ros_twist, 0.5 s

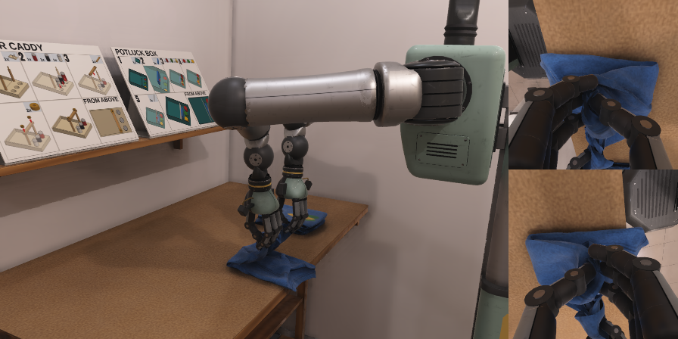R 454 -60 905, -2 10 -99, -99 14 3, 0, tips 0 -6 143, 23 4 145, 0 12 148, -23 5 145. L 469 76 904, -4 -10 -99, 99 -14 -2, 1, tips 0 5 143, 23 -5 144, 0 -14 148, -23 -5 145. Base. Camera -44 1119 1363, 45 -86 -22, -88 -47 4

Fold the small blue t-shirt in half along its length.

right_twist: {linear: {x: -0.048, y: 0.008, z: -0.055}, angular: {x: 0.01, y: 0.03, z: 0.02}}
right_gripper: {position: 0.000}
right_thumb: {thumb_x: 0.000, thumb_y: 0.000, thumb_z: 0.000}
right_index: {index_x: 0.000, index_y: 0.000, index_z: 0.000}
right_middle: {middle_x: 0.000, middle_y: 0.000, middle_z: 0.000}
right_ring: {ring_x: 0.000, ring_y: 0.000, ring_z: 0.000}
left_twist: {linear: {x: -0.042, y: 0.008, z: -0.054}, angular: {x: 0.00, y: 0.05, z: 0.00}}
left_gripper: {position: 0.000}
left_thumb: {thumb_x: 0.000, thumb_y: 0.000, thumb_z: 0.000}
left_index: {index_x: 0.000, index_y: 0.000, index_z: 0.000}
left_middle: {middle_x: 0.000, middle_y: 0.000, middle_z: 0.000}
left_ring: {ring_x: 0.000, ring_y: 0.000, ring_z: 0.000}
cmd_vel: {linear: {x: 0.000, y: 0.000}, angular: {z: 0.000}}
